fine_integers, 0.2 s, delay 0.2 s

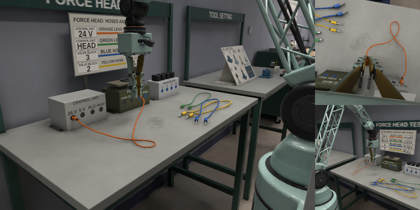R 677 -29 986, -1 2 -100, 0 100 2, 11. Camera -18 689 1234, 60 -74 -29, -78 -63 0
67750,-2857,98580,-37,-31289,-342,1112

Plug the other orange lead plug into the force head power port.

73324,-8621,93875,82,-31326,-48,0
